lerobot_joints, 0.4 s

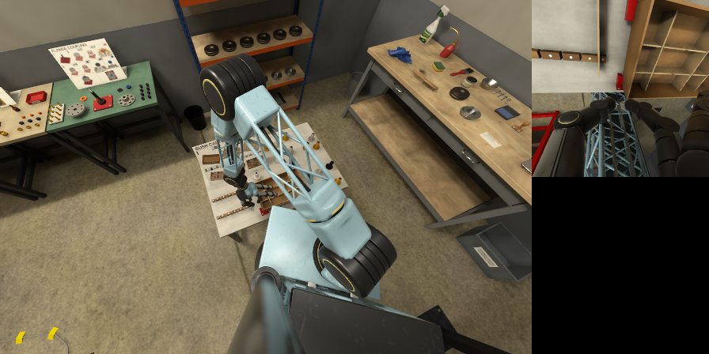R joints -53 61 7 118 -27 24 136, 285 345 139, -12 -34 -93, 63 -76 19, 14, tips 0 -20 176, 30 123 158, 0 18 178, -30 125 157. Torso joints 807. Base. Head 13 65. Camera -1 217 1136, 42 9 -90, 22 -98 0
{"j1.pos": -52.8, "j2.pos": 60.6, "j3.pos": 7.1, "j4.pos": 118.4, "j5.pos": -26.9, "j6.pos": 24.1, "j7.pos": 136.2, "grip.pos": 9, "thumb_x.pos": 0.0, "thumb_y.pos": -19.9, "thumb_z.pos": 175.7, "index_x.pos": 30.3, "index_y.pos": 123.5, "index_z.pos": 158.2, "middle_x.pos": 0.0, "middle_y.pos": 17.6, "middle_z.pos": 177.7, "ring_x.pos": -30.3, "ring_y.pos": 124.8, "ring_z.pos": 156.6, "t1.pos": 807.4, "forward.pos": 0.0, "left.pos": 0.0, "turn_left.pos": 0.0, "pan.pos": 12.7, "tilt.pos": 64.8}

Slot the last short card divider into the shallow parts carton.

{"j1.pos": -57.9, "j2.pos": 57.1, "j3.pos": 1.5, "j4.pos": 119.3, "j5.pos": -21.2, "j6.pos": 15.2, "j7.pos": 134.1, "grip.pos": 9, "thumb_x.pos": 0.0, "thumb_y.pos": -20.1, "thumb_z.pos": 176.0, "index_x.pos": 30.3, "index_y.pos": 125.2, "index_z.pos": 157.1, "middle_x.pos": 0.0, "middle_y.pos": 18.3, "middle_z.pos": 177.7, "ring_x.pos": -30.3, "ring_y.pos": 125.3, "ring_z.pos": 156.0, "t1.pos": 807.3, "forward.pos": 0.2, "left.pos": 0.0, "turn_left.pos": 0.0, "pan.pos": 12.6, "tilt.pos": 64.8}
